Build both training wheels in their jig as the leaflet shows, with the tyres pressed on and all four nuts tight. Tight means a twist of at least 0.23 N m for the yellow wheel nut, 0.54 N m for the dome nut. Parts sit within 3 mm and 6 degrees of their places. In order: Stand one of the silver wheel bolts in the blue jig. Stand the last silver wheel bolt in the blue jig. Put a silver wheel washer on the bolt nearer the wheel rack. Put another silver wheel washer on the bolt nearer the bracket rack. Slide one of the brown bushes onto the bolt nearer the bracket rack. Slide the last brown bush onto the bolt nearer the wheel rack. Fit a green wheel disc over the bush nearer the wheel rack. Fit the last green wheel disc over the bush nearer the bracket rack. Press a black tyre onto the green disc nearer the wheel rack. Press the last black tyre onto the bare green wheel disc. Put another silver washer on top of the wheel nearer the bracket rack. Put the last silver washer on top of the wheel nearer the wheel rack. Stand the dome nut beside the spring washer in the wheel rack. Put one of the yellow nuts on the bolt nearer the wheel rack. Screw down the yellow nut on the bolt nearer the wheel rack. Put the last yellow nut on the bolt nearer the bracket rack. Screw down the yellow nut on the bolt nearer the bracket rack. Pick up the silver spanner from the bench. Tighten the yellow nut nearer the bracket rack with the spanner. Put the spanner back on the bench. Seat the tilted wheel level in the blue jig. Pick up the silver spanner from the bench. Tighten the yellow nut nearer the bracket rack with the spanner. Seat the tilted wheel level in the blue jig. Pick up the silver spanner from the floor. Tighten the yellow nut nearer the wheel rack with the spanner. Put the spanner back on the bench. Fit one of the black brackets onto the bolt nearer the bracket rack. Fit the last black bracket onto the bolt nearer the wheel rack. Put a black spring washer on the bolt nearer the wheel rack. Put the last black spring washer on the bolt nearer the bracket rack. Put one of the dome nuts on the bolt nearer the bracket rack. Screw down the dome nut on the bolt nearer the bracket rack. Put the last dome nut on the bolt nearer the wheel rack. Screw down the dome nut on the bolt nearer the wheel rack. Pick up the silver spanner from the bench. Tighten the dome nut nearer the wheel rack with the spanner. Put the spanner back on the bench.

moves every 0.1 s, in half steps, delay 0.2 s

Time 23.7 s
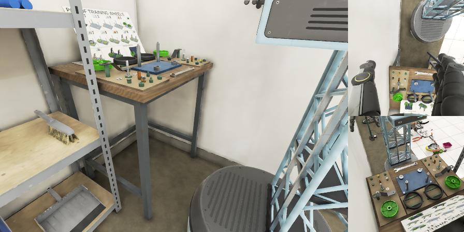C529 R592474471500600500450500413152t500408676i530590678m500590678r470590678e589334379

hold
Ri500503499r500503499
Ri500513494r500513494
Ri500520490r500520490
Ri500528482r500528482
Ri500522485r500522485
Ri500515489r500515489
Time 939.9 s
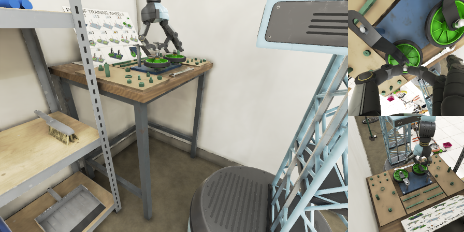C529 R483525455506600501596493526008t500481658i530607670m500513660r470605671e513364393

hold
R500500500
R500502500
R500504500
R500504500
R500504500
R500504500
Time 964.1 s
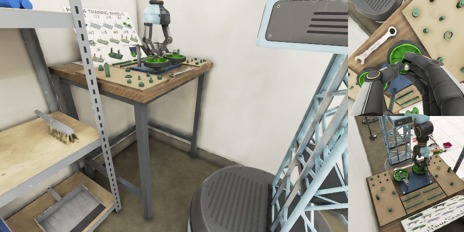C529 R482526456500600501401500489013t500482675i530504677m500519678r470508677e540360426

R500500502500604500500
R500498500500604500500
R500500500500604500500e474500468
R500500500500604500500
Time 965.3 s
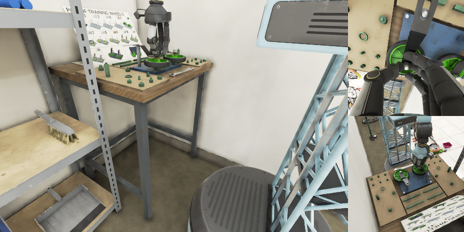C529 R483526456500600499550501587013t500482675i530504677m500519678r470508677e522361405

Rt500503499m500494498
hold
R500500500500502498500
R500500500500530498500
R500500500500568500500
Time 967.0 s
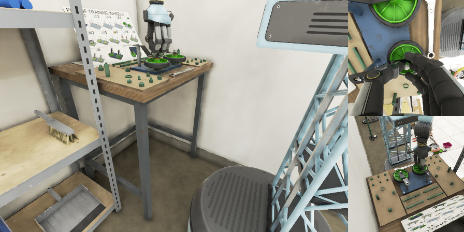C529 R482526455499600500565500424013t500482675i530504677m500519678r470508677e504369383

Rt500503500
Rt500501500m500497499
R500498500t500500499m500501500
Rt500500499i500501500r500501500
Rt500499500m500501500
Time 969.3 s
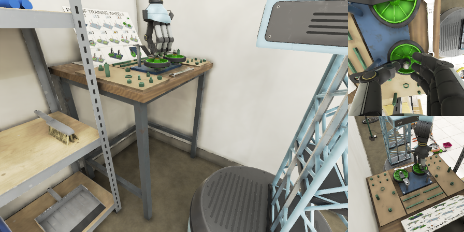C529 R482525455500600500579500439028t500473676i530524678m500524678r470525678e506367385

R500500500500390500500
R500500498500388500500
R500498500500390500500
R502498500500390500500
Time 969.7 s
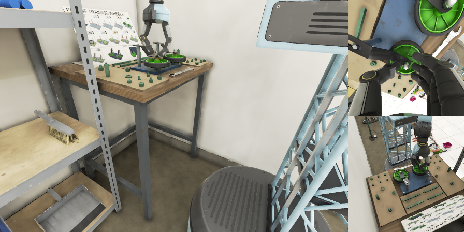C529 R483525455500600500599500512028t500473676i530524678m500524678r470525678e514363394

R500500500500390500500
R500500500498390500500
R502500500498390500500
R500500502500390502500
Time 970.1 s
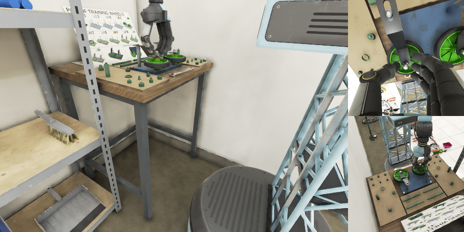C529 R483525456501600500562500579028t500473676i530524678m500524678r470525678e520361402

R500500500500390502500
R500498500500390500500
R500498498500390500500
R500500500498390500500
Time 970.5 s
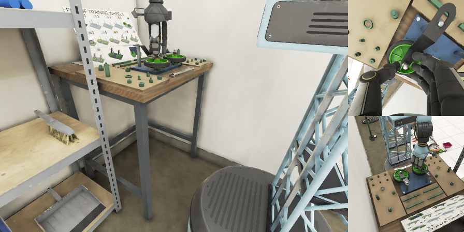C529 R483525456500600500488500599028t500473676i530524678m500524678r470525678e527359410

R502500500498390500500
R500500500500390500500
R500500498500390500500e538502544
R500500500500390500500
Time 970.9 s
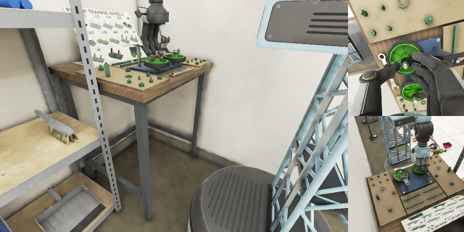C529 R483525456500600500421500562028t500473676i530524678m500524678r470525678e534359417

R502500502498390500500
R500500500498390500500
R500500500500390500500
R500500502500390502500
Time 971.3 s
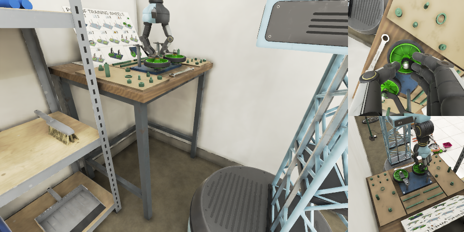C529 R482525456501600500401501488028t500473676i530524678m500524678r470525678e541360426

R500500500500390500500
R502500500500390500500
R500502500500390500500
R502500500498390500500
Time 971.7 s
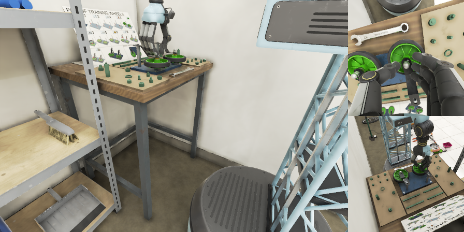C529 R482525456500600501438501421028t500473676i530524678m500524678r470525678e548362434

R500500500498390500500
R498500500500392500500
R500500500500394500500
R500500500500396500500
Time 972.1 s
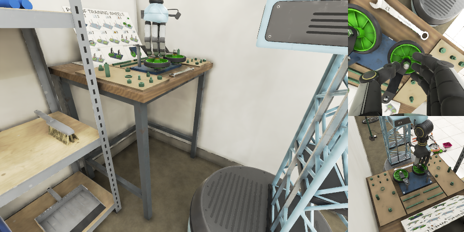C529 R482525456500600500511500401028t500473676i530524678m500524678r470525678e555366444

R502500500500416502500t500502500i500497500m500496500r500497500
R500502500500454502500t500504500i500495500m500495500r500495500
Rt500504500m500494500
R498504498500498500500t500504500i500495500m500494500r500495500
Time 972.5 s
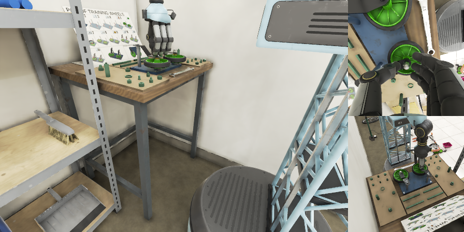C529 R483525456499600500563500423024t500475676i530522678m500522678r470523678e561370450

Rt500504500i500495500m500494500r500495500
R500502500t500504500i500495500m500499499r500495500
R500502502t500504500i500495500m500501499r500495500
R500504500t500499500i500495500r500495500
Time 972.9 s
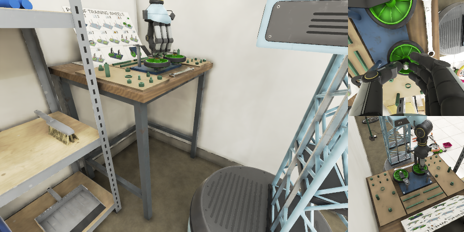C529 R483526455499600500564500423015t500479676i530516678m500517679r470517678e561371451

R500504498500520500500i500495500r500495500
R500502498500558500500t500498500i500495500r500495500
R500500500500590500500i500495500r500495500
R498498500500602500500i500500499r500500499
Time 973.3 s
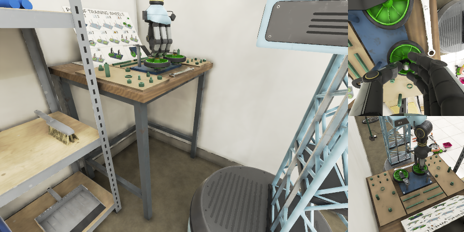C529 R483526455499600500550500413017t500478676i530511678m500519678r470511678e558370449

R500498500500604500500t500503499i500500499m500498500r500500499
R500498500500604500500t500506498i500499499m500497499r500499499
R502500500500606500500e469484463
R500500500500604500500
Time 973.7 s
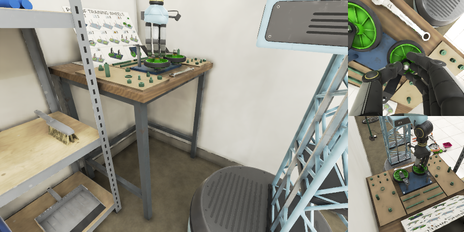C529 R482526455499600500479500402015t500480675i530509677m500519678r470510677e551365440

R500500500500604500500m500497499
R498498500500604500500
R500498500500604500500
R500500500500604500500
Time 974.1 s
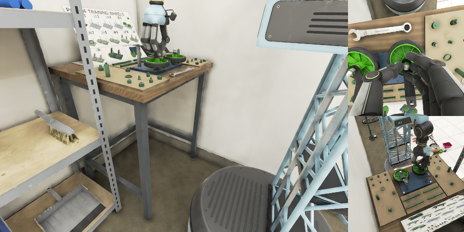C529 R482526456500600501419500442014t500481675i530508677m500519678r470508677e545362432

R500500500500604500500
R500500500500604500500
R500498500500604500500
R500498500500604500500
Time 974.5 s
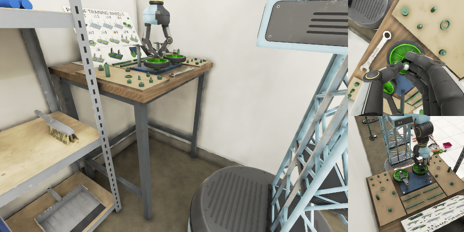C529 R483526456500600501401500512014t500481675i530508677m500519678r470508677e538360424

R500500500500604500500
R500500500500604500500
R500500500500604500500
R500500500500602500500
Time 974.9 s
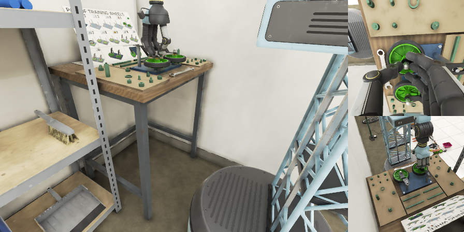C529 R483526456500600500435500576014t500481675i530508677m500519678r470508677e532360417

R500500500500602500500
R500500502500604500500
R500500502500604498500
R500500500500604498500
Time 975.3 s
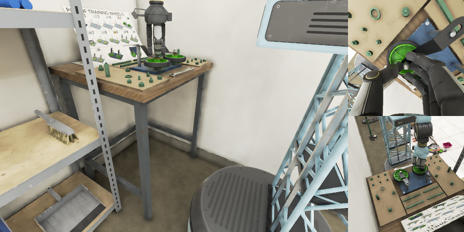C529 R483526456500600500503500600014t500481675i530508677m500519678r470508677e526360409

R500500500500586500500
R500500500500546500500
R502500500500514500500
hold
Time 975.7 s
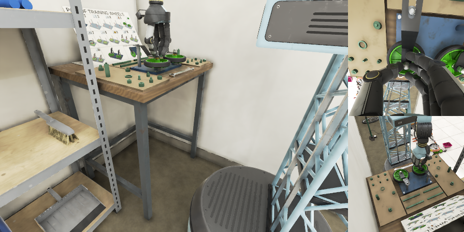C529 R483526456500600499556501583014t500481675i530508677m500519678r470508677e521361403

hold
R500500500500540500500
R498500500500580500500e479506473
R498500500500602498500
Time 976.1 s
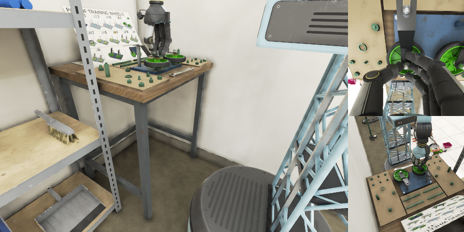C529 R483526456500600499564501577014t500481675i530508677m500519678r470508677e520361402

R502500500500604498500
R502500500500606500500
R500500500502604500500
R500500500500604500500
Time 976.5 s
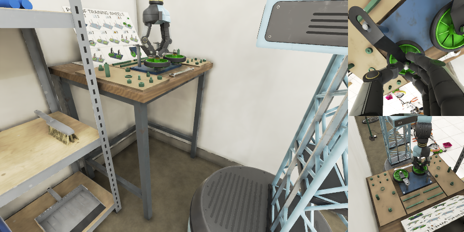C529 R483526456500600499599500514014t500481675i530508677m500519678r470508677e514364395

R500500500500604500500
R500500500500604500500
R500500500500596498500m500496499
R500500500500562498500
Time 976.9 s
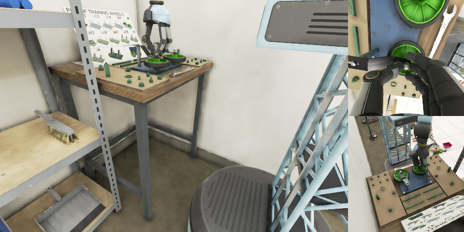C529 R483526455499600499583500444014t500482675i530508677m500519678r470508677e507367386

R500500500500526500500
hold
hold
hold
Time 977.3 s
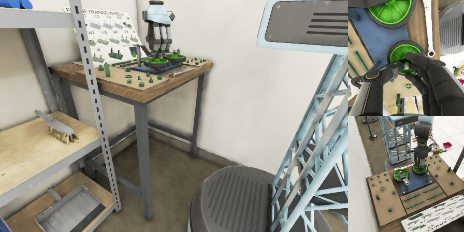C529 R483526455499600500563500423014t500482675i530508677m500519678r470508677e504370383

R500498500t500501500m500498499
Rt500499500m500499500
R500498500i500501500m500501500r500501500
R500496500t500499500m500501500
R502496500t500499500i500502500m500501500r500502500
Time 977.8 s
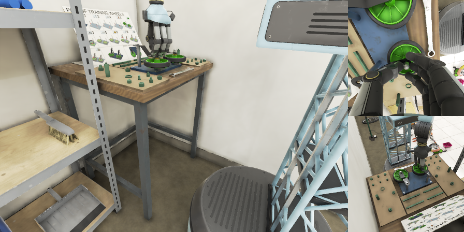C529 R482526455499600500564500423015t500481675i530508677m500519678r470508677e504369383

Rt500498500i500502500m500502500r500502500
Rt500495500i500506500m500505500r500506500
R500498500500492500500t500492501i500512501m500507500r500512501
R500498500500458500500i500514501m500505500r500513501
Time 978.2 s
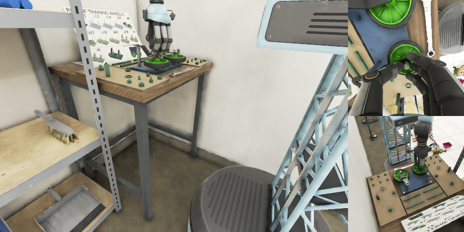C529 R483525455499600500564500423019t500479675i530510677m500521678r470511677e504369383

R500498500500420500500t500496501m500502500r500510501
R500498502500398500500t500499500m500499500
R500498500500392500500
R500500500500390500500r500501500
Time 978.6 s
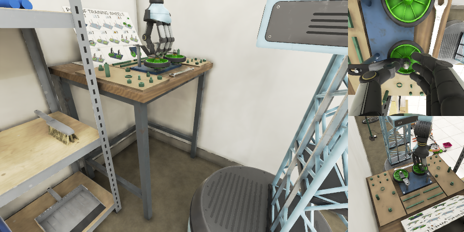C529 R483525455500600499592500460030t500473676i530524678m500526678r470523678e509366388

R500500500500388500500
R500500500500388500500
R500498500500390500500
R500500500500390500500
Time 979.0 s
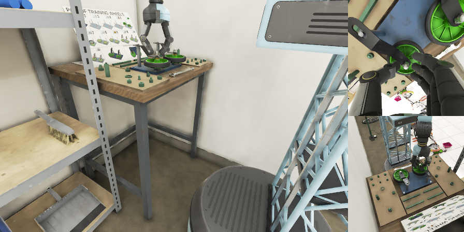C529 R483525456500600500593500537028t500473676i530524678m500525678r470524678e515363396

R500500500500390502500
R502500500498390502500
R502498500498390500500
R500498500500390500500e536494544
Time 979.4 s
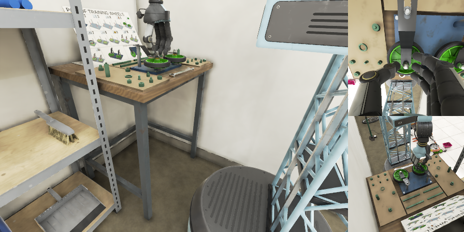C529 R483525456500600500540500592028t500473676i530524678m500525678r470524678e522360404

R498500498500390500500
R500500500500390500500
R500500500498390500500
R502500500498390500500
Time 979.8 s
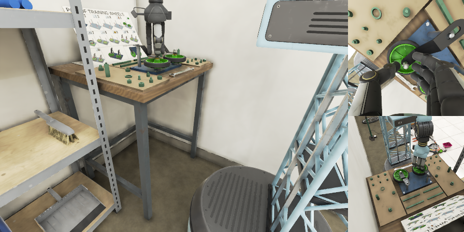C529 R483525456501600501463500593028t500473675i530524678m500525678r470524678e529359412

R502500500500390500500
R500500500500390502500
R498500500498390500500
R502500500498390500500
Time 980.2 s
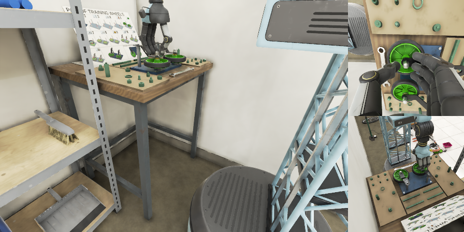C529 R482525456500600501408500540028t500473675i530524678m500525678r470524678e536359420

R500500500500390500500
R500500500500390502500
R500500500500390500500
R502500502500390500500
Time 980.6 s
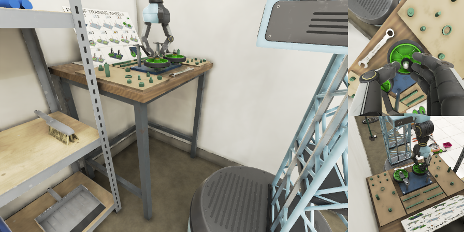C529 R482525456500600501407500463028t500473675i530524678m500525678r470524678e542361428

R500500500500390500500
R500500500498390500500
R500500500500390500500
R500500500500392500500
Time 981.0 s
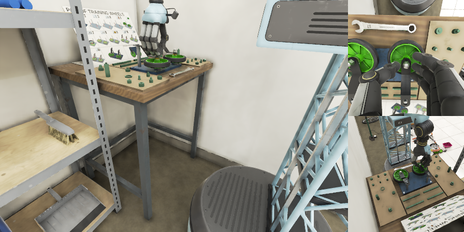C529 R482525456500600500460500408028t500473675i530524678m500525678r470524678e549363437

R500500498500394500500e541524549
R500500500500396500500
R502502502500396500500r500499500
R500500500500424500500t500503500i500496500m500496500r500496500
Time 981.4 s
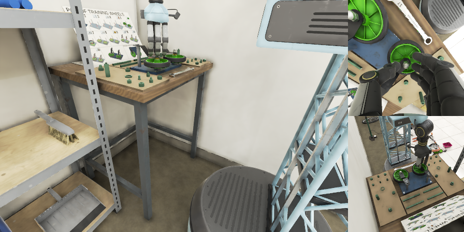C529 R482525455500600500535500406028t500473675i530524678m500525678r470524678e557368446

R500502500t500504500i500495500m500495500r500495500
R498504500498494500500m500495500r500495500
R500504500t500504500i500495500m500495500r500495500
Rt500504500i500495500m500495500r500495500
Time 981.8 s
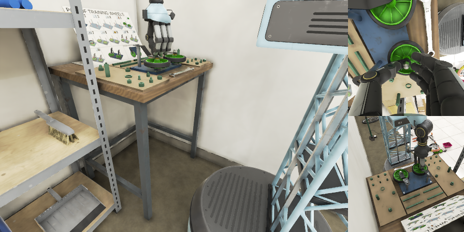C529 R483525455500600500564500423021t500476675i530520678m500521678r470520678e560371451

R502502500t500504500i500495500m500495500r500495500
R500504500t500504500i500495500m500501500r500495500
R498504500t500501501i500495500m500501500r500495500
R500502500500528500500t500499500i500495500r500495500
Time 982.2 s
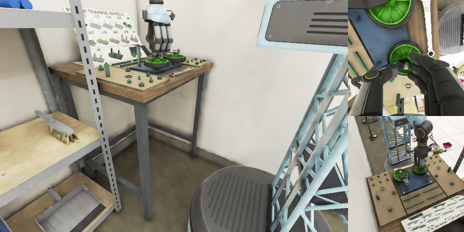C529 R483526455500600500564500423015t500480676i530515678m500518679r470515678e560371451

R500502500502568500500i500495500r500495500
R500500500502596500500i500495500r500495500
R498500498500604500500t500503499i500500499m500497499r500500499
R500498500500606500500t500506499i500500499m500496499r500500499
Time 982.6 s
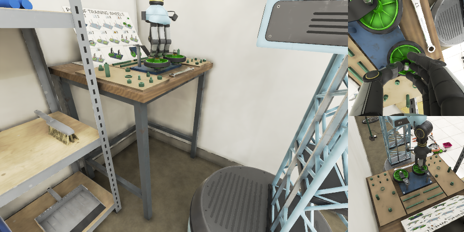C529 R482527455500600500529500404018t500479676i530509678m500520679r470509678e556368446

R502500502500606500500t500507498i500500499m500495498r500500499
R500500500500604500500
R500500498500604500500
R500498498500604500500m500495499r500499500
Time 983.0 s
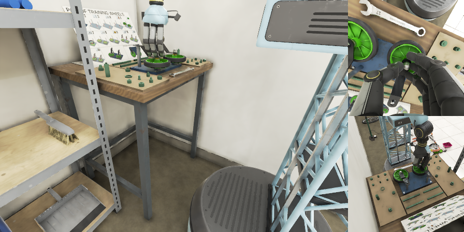C529 R482527456500600500456500410013t500482675i530509677m500519678r470509677e549364437

R498500498500604500500
R500500500500604500500
R500500500500604498500i500499500
R500498500500604498500
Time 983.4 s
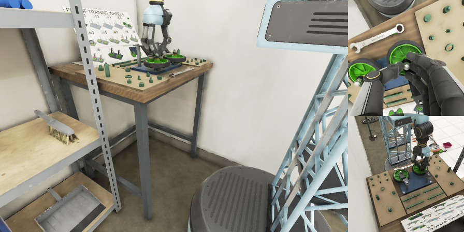C529 R482527456499600500407500463013t500482675i530509677m500519679r470508677e542361429

R500500500500604500500
R500498500500604500500
R500498500500604500500
R498500500500602500500
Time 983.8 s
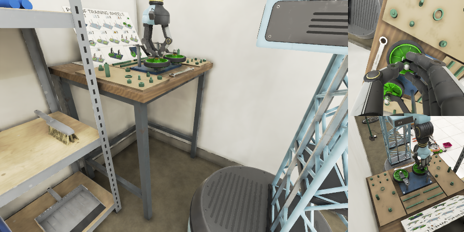C529 R483526456500600500407500536013t500482675i530508677m500519679r470508677e535360421

R500500500500602500500
R502500502500604498500
R500500502500604498500t500504499
R500500500502604500500
